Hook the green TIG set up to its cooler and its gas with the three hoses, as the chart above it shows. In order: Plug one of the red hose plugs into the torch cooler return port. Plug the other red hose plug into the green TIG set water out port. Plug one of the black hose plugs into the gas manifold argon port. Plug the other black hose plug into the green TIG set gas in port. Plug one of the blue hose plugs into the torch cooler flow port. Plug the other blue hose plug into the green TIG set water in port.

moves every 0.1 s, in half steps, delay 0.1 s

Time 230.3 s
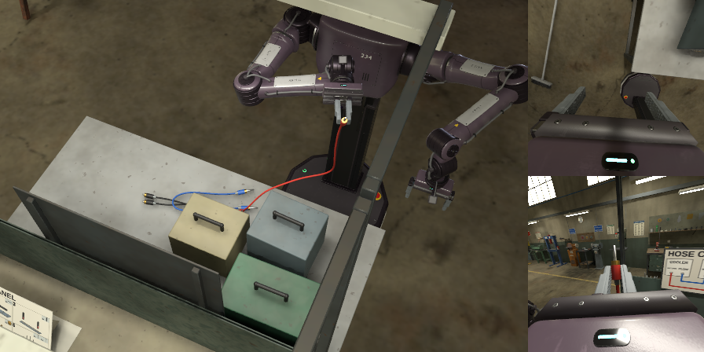C557 R557833515493491401400498507016e490873580 L634926501500600501408500539110e687837550

R462440523487506500500
R460438524487506500500
R458440524487508500500
R456442525487508500500
R456442525487506500500
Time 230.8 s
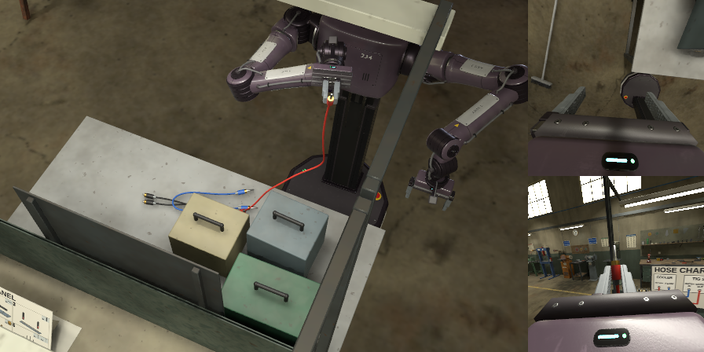C557 R546817520486480403401499514016e487873582 L634926501500600501408500539110e687837550

R455442523489506500500
R456442521490508502500
R455440521490508502500
R453438522492506501500
R449436523494506500500
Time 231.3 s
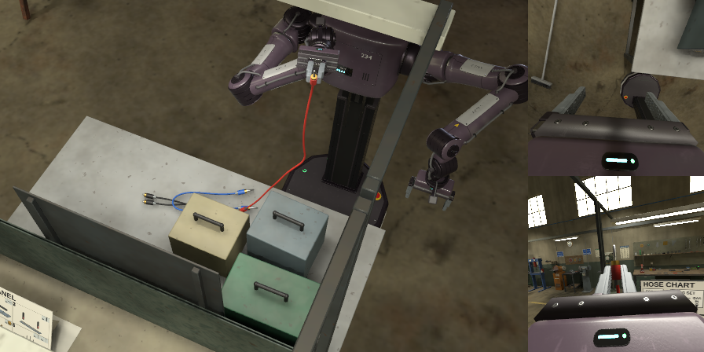C557 R534801525481471406402500520016e493880579 L634926501500600501408500539110e687837550

R450434525492508501500
R447434524493508503500
R446436522493506503500
R448438522492506501500
R451438523492508501500
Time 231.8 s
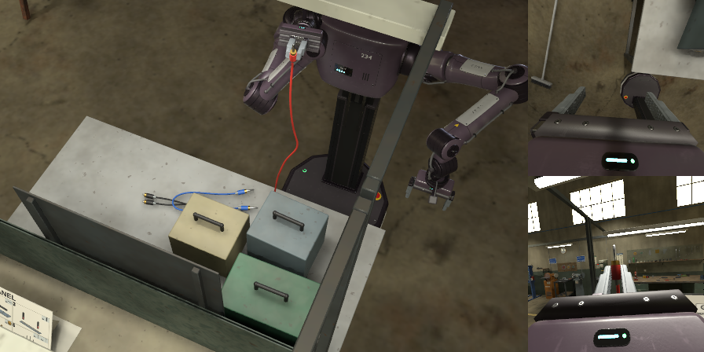C557 R519783529476466409403499525016e506881573 L634926501500600501408500539110e687837550

R448438526492508501500
R443444526492506501500
R441450526493506503500
R441456526493506503500
R441464524492506501500
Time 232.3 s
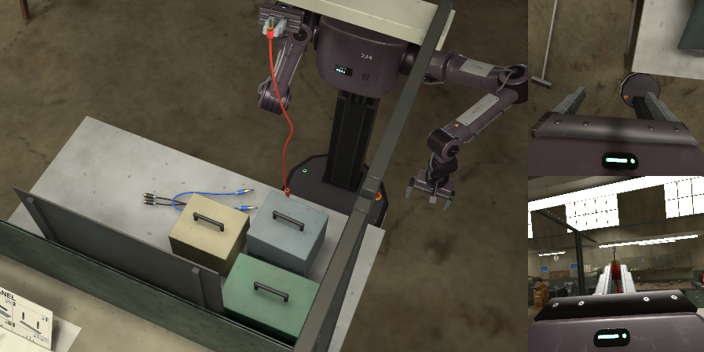C557 R504768535471460413405499532016e516875569 L634926501500600501408500539110e687837550

R439470525492508501500
R441478526493508503500
R443484530493508503500
R442490533494510500500
R440496533497512499500
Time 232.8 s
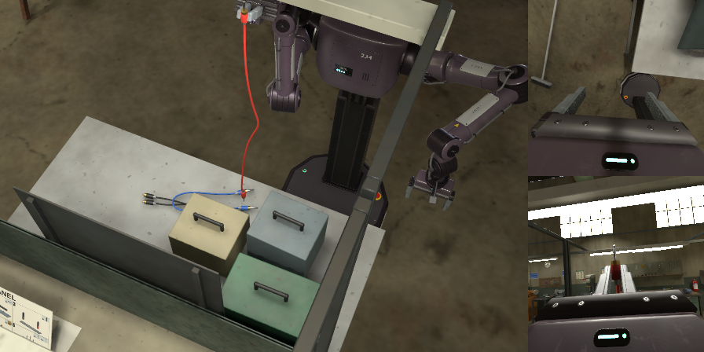C557 R488762540466454418408500538016e521872567 L634926501500600501408500539110e687837550

R437498532500514500500
R439498531500516500500
R440500533499516498500
R440500533499514498500e487498500
R441500535498514501500
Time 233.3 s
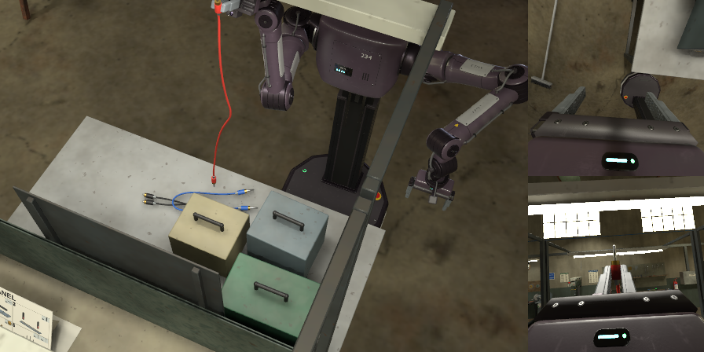C557 R472762548455454424414501550016e513870569 L634926501500600501408500539110e687836550

R441500537498516501500
R436502539500516500500
R434500542500514500500
R433498544500514500500
R436496545500516500500
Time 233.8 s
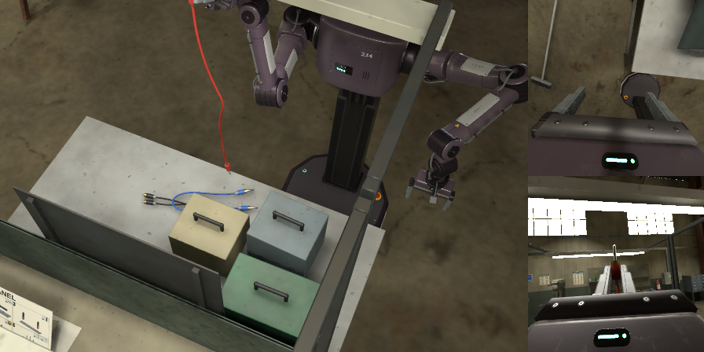C557 R454762557445453430421500562016e508869571 L634926501500600501408500539110e687836550

R436496545500516500500
R435498544499514498500
R435498544497514499500
R436498545498516501500
R434500546500516500500
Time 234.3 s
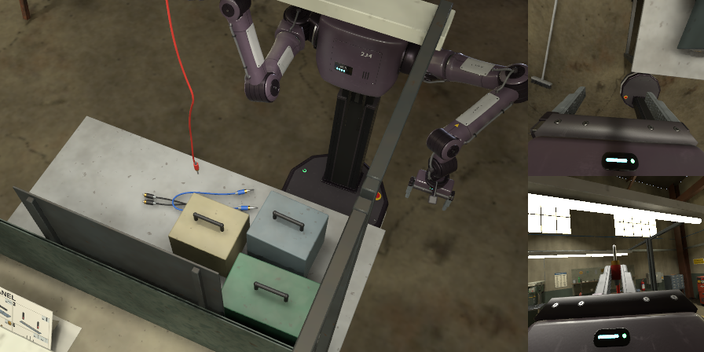C557 R436761568436453439431501572016e501865573 L634926501500600501408500539110e687836550

R433502549500514500500e484484508
R432502551500514500500
R434502551500516500500
R432500553500516500500
R431500556498514501500
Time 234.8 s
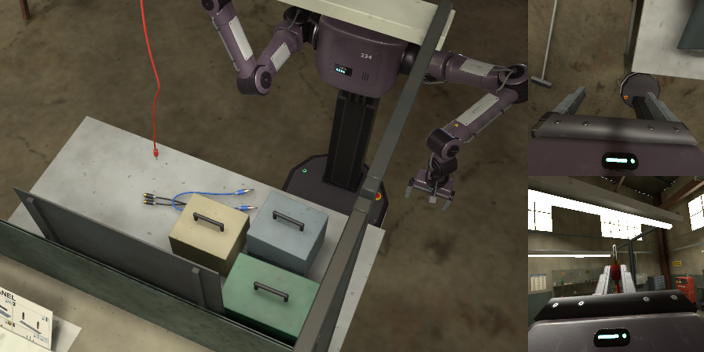C557 R418762581428454449442500581016e495861577 L634926501500600501408500539110e687837550

R431500556498514501500e478480517
R437502549500514500500
R453500539500512500500
R467498527500508500500 L501498502
R484498515
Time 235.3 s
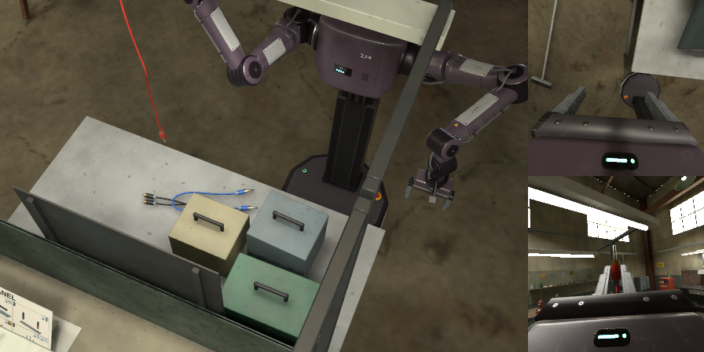C557 R401762592422454458452500588016e489857582 L634926501501600501408500539110e687837550

hold
R503498503
hold
hold
hold
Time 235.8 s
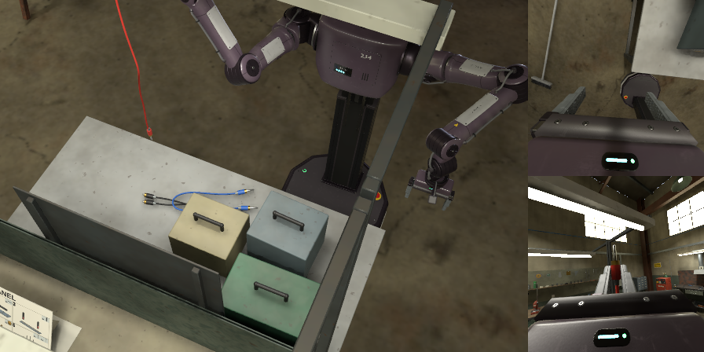C557 R400762593422454458453500588016e488857582 L634926501501600501408500539110e687837550

R503500503
hold
hold
R503498501
hold
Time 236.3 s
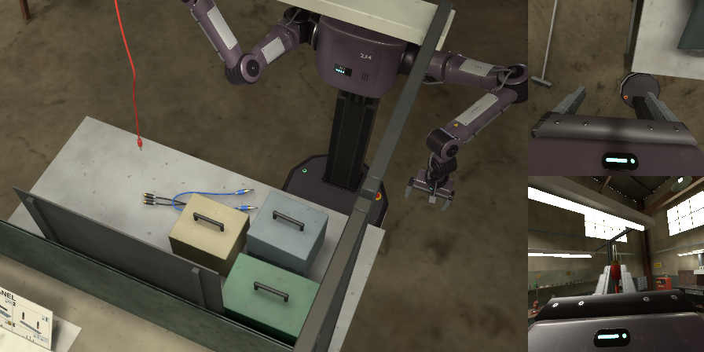C557 R400763593422454458453500588016e488857582 L634926501501600501408500539110e687837550

hold
hold
hold
hold
hold
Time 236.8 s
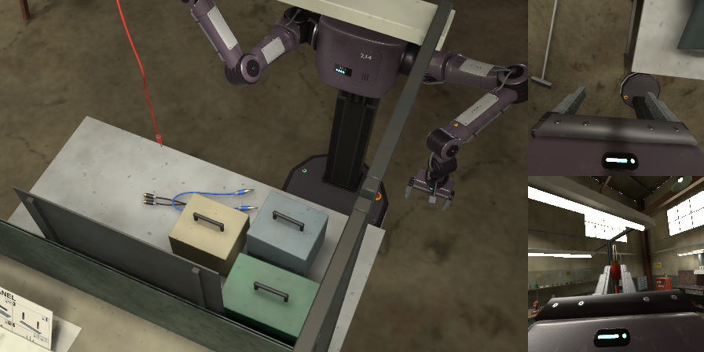C557 R400763593422454458453500588016e489857582 L634926501501600501408500539110e687837550

hold
hold
hold
hold
hold
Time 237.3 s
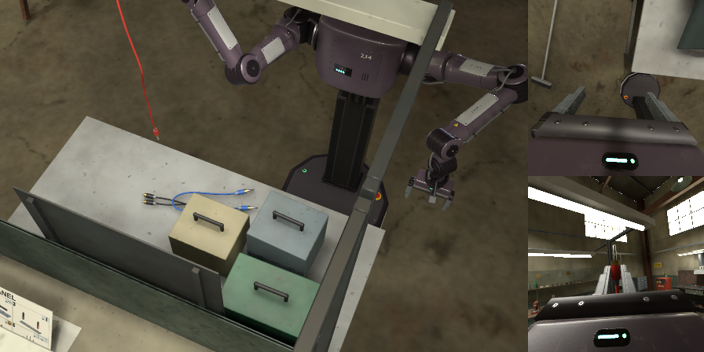C557 R400763593422454458453500588016e489857582 L634926501501600501408500539110e687837550

hold
hold
hold
hold
hold
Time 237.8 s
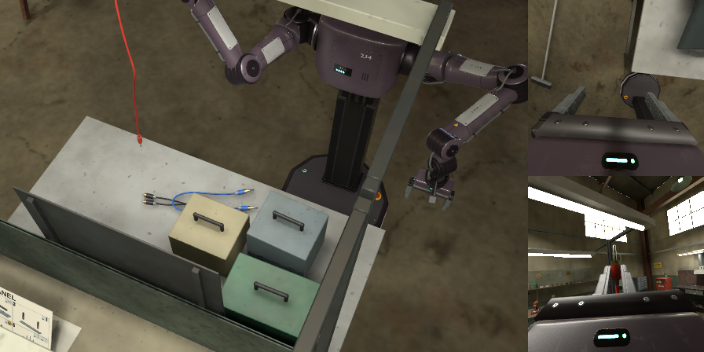C557 R400763593422454458453500588016e489857582 L634926501501600501408500539110e687837550

hold
hold
hold
hold
hold
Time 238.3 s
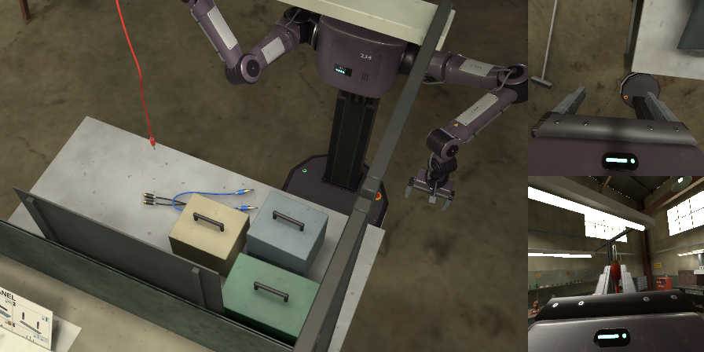C557 R400763593422454458453500588016e489857582 L634926501501600501408500539110e687837550

hold
hold
hold
hold
hold
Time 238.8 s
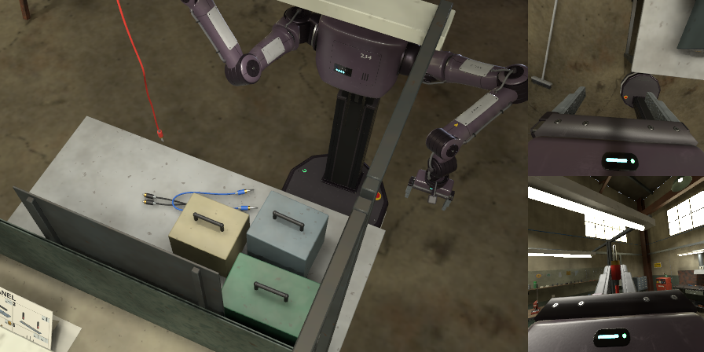C557 R400763593422454458453500588016e489857582 L634926501501600501408500539110e687837550

hold
hold
hold
hold
hold
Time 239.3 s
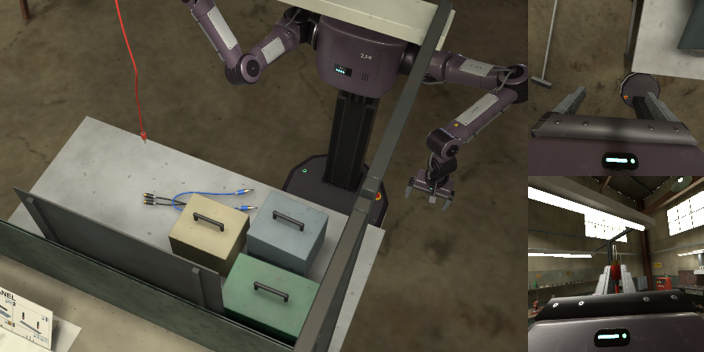C557 R400763593422454458453500588016e489857582 L634926501501600501408500539110e687837550

hold
hold
hold
hold
hold
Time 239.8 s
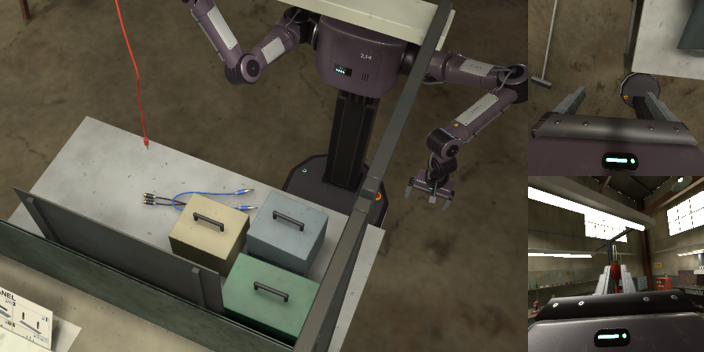C557 R400763593422454458453500588016e489857582 L634926501501600501408500539110e687837550

hold
hold
hold
hold
hold
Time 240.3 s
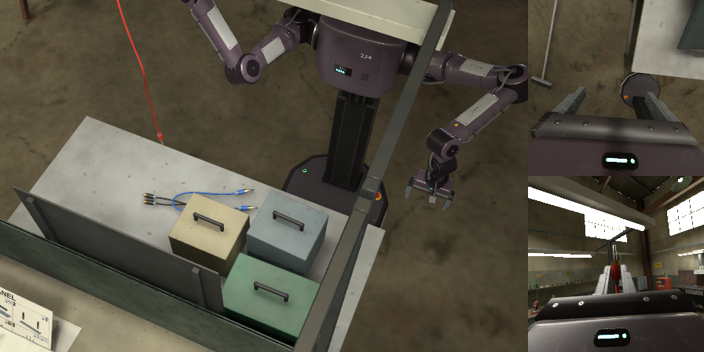C557 R400763593422454458453500588016e489857582 L634926501501600501408500539110e687837550

hold
hold
hold
hold
hold
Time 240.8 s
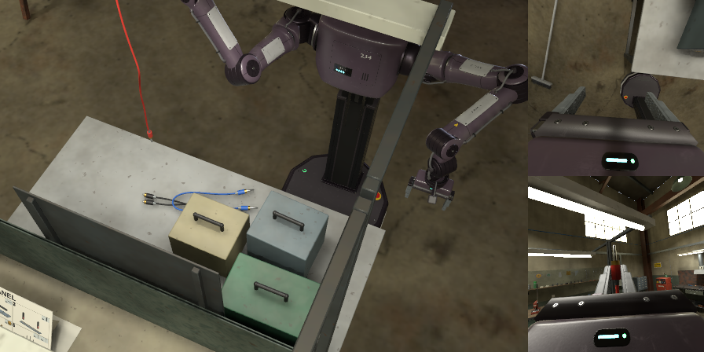C557 R400763593422454458453500588016e489857582 L634926501501600501408500539110e687837550

hold
hold
hold
hold
R503520501499500498500
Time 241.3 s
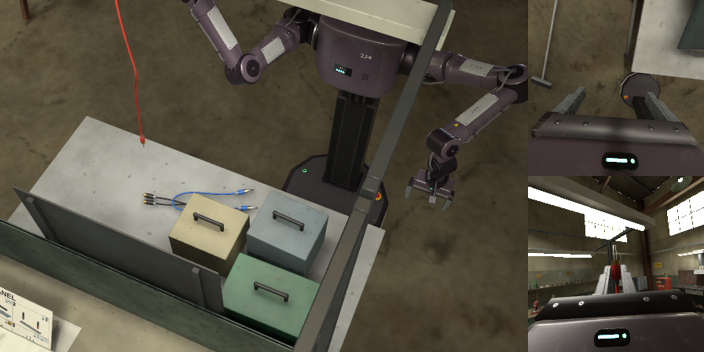C557 R400763593422454458453500588016e489857582 L634926501501600501408500539110e687837550

R502544499500498496500
R507562495504498494500e520534480
R514574491506496493500
R519578489505496492500
R519572489505496490500
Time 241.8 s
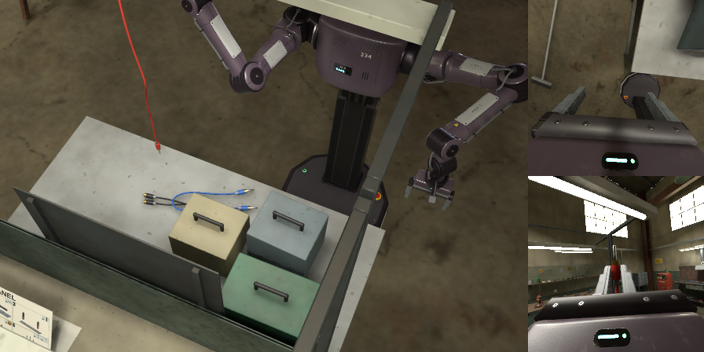C557 R402778591421459455451500587016e494868577 L634926501501600500408500539110e687836550

R523568487507492489500
R530566482507490489500
R538562475508490488500
R545558466510488488500
R552552461510488488500
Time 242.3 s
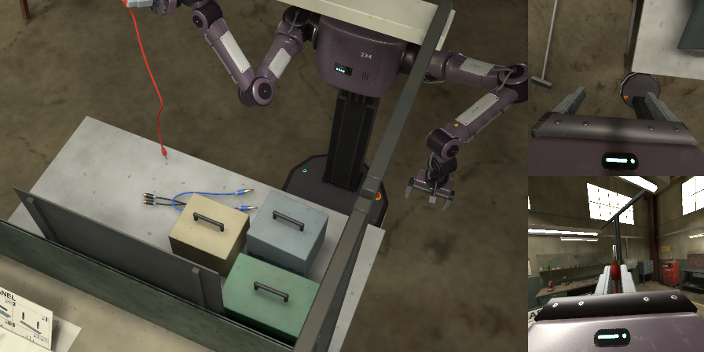C557 R410797585421471447444500583016e499882576 L634926501501600500408500539110e687837550

R555548458510488488500
R559546457510488486500
R559546459510488486500
R557548457510488488500
R556550456508488488500
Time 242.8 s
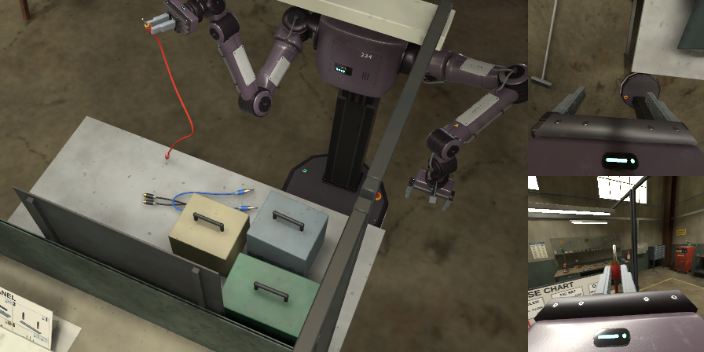C557 R426811573424486436436500576016e497900585 L634926501500600501408500539110e687837550

R554552456509488490500
R553554459510488492500e505546530
R553554459510488492500
R553552459512488491500
R554550461510488492500
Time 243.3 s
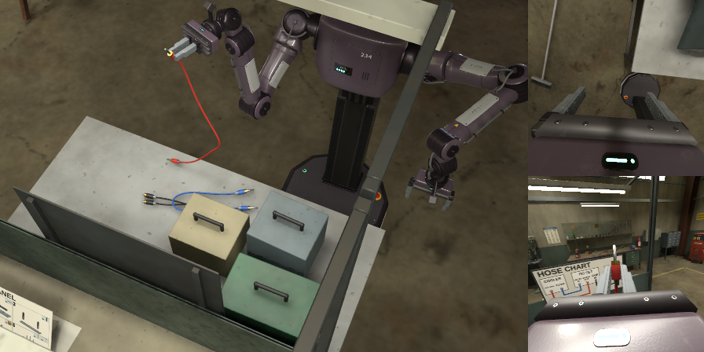C557 R441826560431498428428499569016e497914595 L634926501500600501408500539110e687837550

R554552463510486492500
R554552461511486494500
R552550455511488494500
R551552453510488492500
R550554456510486492500
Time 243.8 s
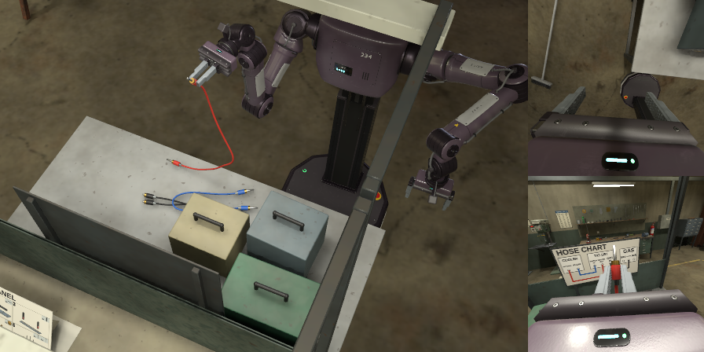C557 R456840548440510421420498560016e500922603 L634926501500600501408500539110e687837550

R550552458510486492500
R552548461511488494500
R552548463511488494500
R551550466510488492500
R552552468510488492500
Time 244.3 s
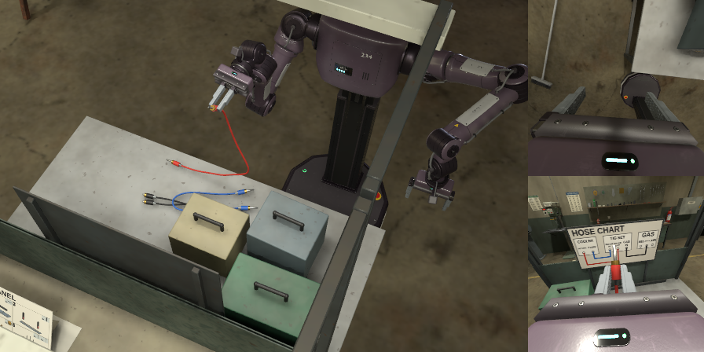C557 R470855536451522416413498550016e503927609 L634926501500600501408500539110e687837550

R551552470510486492500
R552554472510486492500
R553556476511488494500
R551560481511492494500
R548560484511494494500
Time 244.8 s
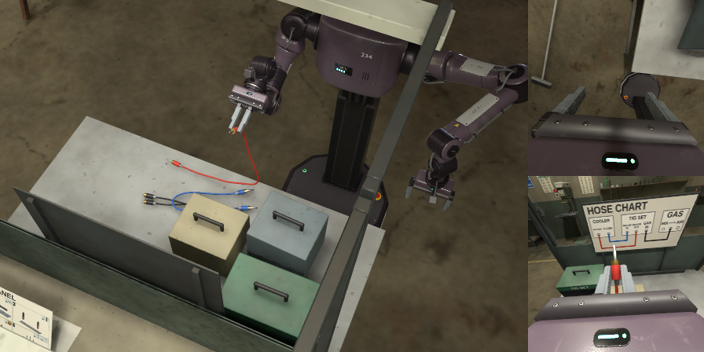C557 R485870527462533414408499540016e507932614 L634926501500600501408500539110e687837550

R546560487512496493500
R547560489512498493500
R548562493512500493500
R549564494513500495500
R547566495513498495500
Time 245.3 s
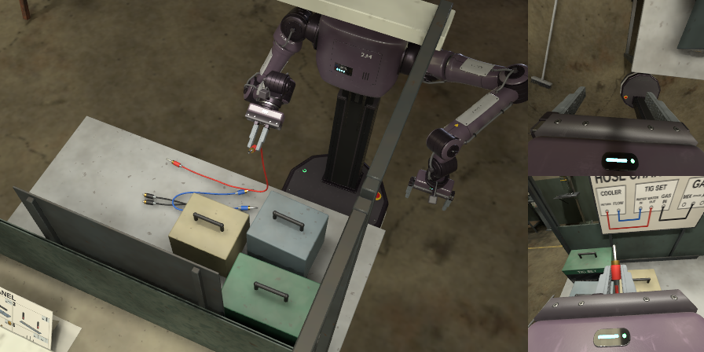C557 R498888523466545418408500538016e495929624 L634926501500600501408500539110e687837550

R547566495512498493500
R548566497512500493500
R547566500513500495500
R546568504515498494500
R547568506514498493500
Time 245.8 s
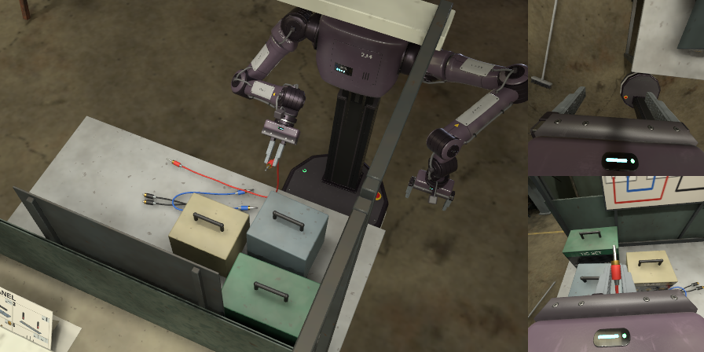C557 R511907522468556424408499538016e488925625 L634926501500600501408500539110e687837550

R548568508512500493500
R545568507513500495500
R545568507512500493500
R548568508512500493500
R548568508513498495500
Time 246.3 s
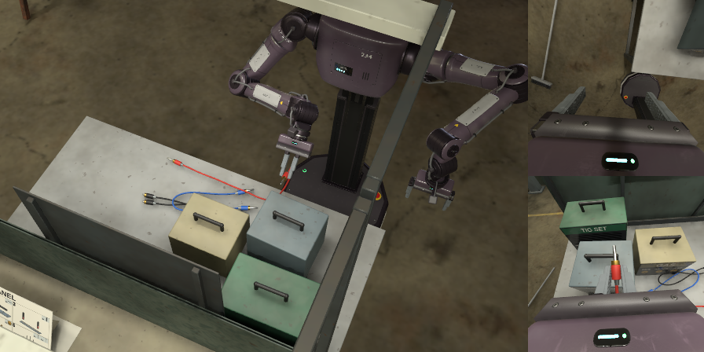C557 R524926523472567432408500538016e487923623 L634926501500600501408500539110e687837550

R546568508512498493500
R544568509512500493500
R542570510513500495500
R545570511512502493500
R545572513512504493500
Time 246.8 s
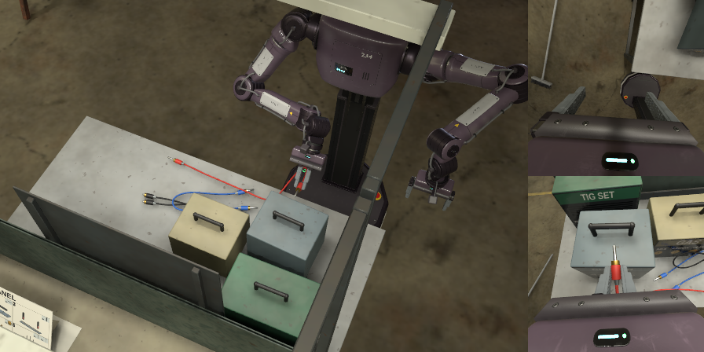C557 R537946525475577441408500538016e494927621 L634926501500600501408500539110e687837550

R549568511511504494500
R555566509511506494500
R552566513511506494500
R544568514512504493500
R535570515512504493500
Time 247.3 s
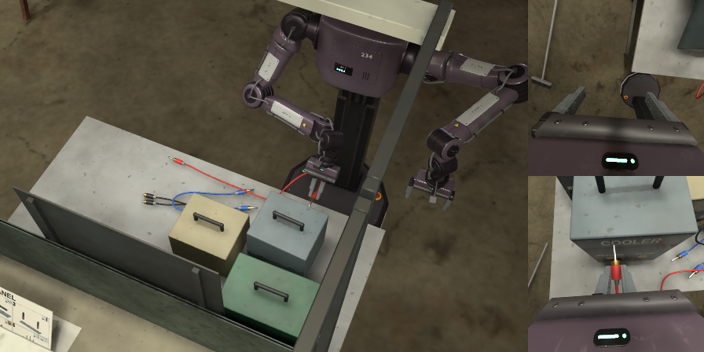C557 R550965527477584451410500543016e503931617 L634926501500600501408500539110e687837550

R526572512511504494500
R514574508507504495500
R503572501504502499500
R499558498502500499500
R497540499
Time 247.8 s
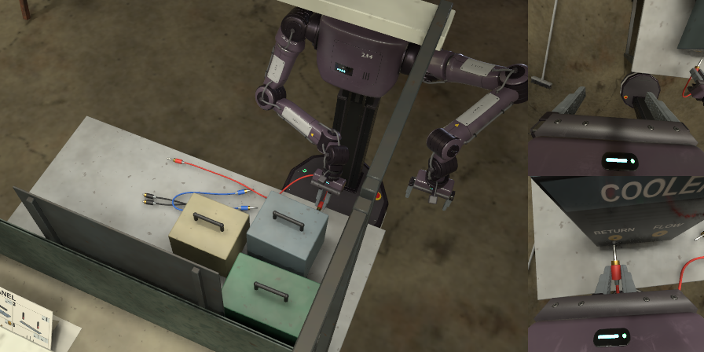C557 R555986528478588458411499546016e513937622 L634926501500600501408500539110e687836550

R498520501
hold
hold
hold
hold
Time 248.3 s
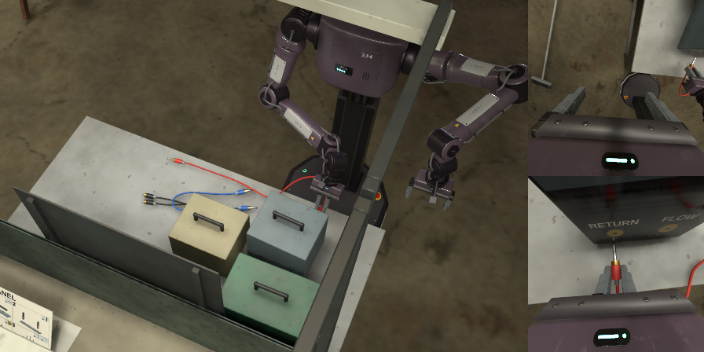C557 R555990528479588458411500545016e514937622 L634926501500600501408500539110e687836550

hold
R496498501
hold
R496498501
hold
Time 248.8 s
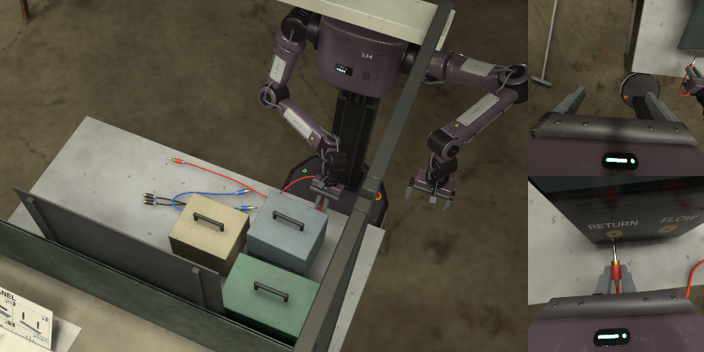C557 R555989528479588458411500545016e514937623 L634926501500600501408500539110e687836550

hold
hold
R497500497502500499500
R492502490505500496500
R491502488507502495500
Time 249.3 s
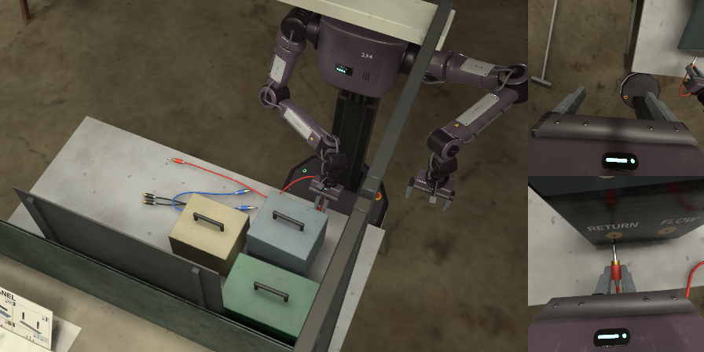C557 R554990526480589460411500545016e516938623 L634926501500600501408500539110e687836550

R492502490505502496500
R494502496
hold
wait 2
R498496501
R496496500
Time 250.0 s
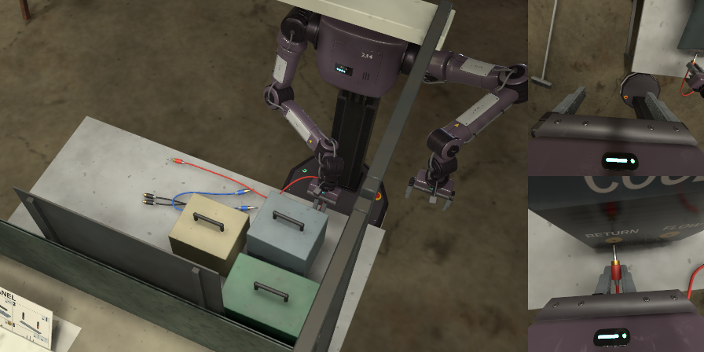C557 R553990525481591462411500546016e518938623 L634926501500600501408500539110e687836550

R497498497
R497498497
R496498495
R495498493
R495498493
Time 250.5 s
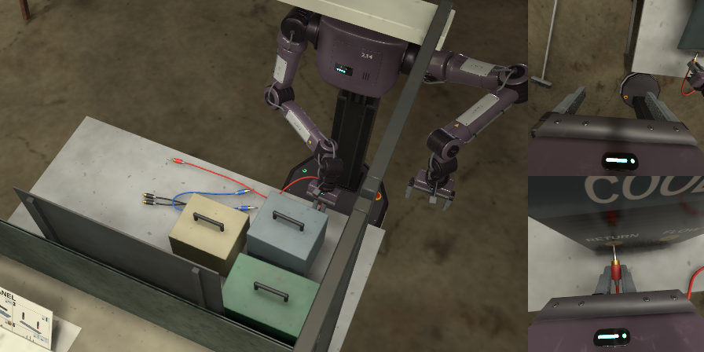C557 R552990523481591462411500546016e519938622 L634926501500600501408500539110e687836550

R494498496
R493498494
R495498493
R495496493
R496496495
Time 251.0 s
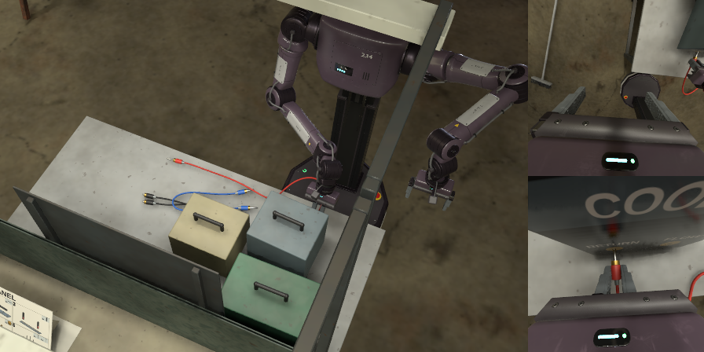C557 R551990521481591463411500546016e520938621 L634926501500600501408500539110e687836550

R495496493
R495496491
R494498489
R495498491
R495498493498498501500
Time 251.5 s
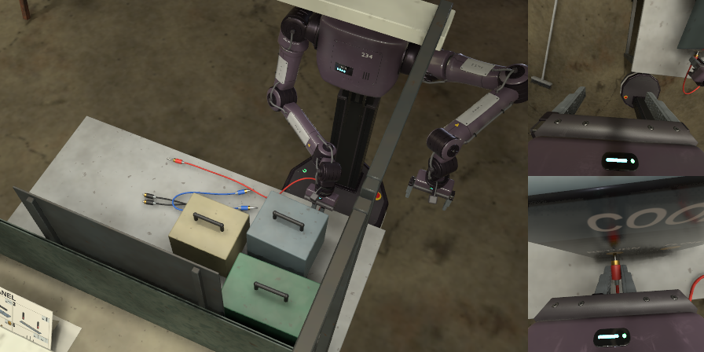C557 R550990519481591463411500546016e521938620 L634926501500600501408500539110e687836550

R495498491
R493498488
R498500501500500500500
hold
R501500502
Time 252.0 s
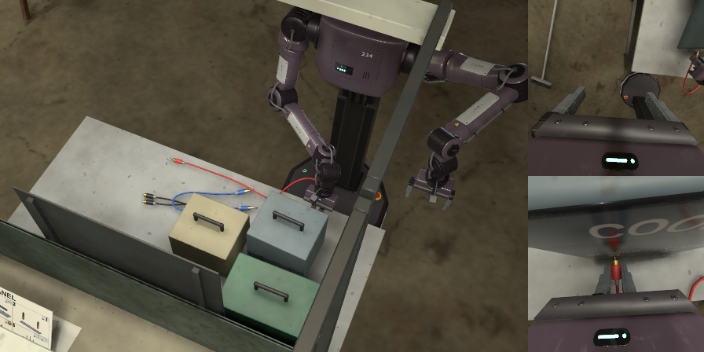C557 R549990518481591463411500546016e521938620 L634926501500600501408500539110e686836550

hold
hold
hold
hold
R500498500497500499500
R499500498
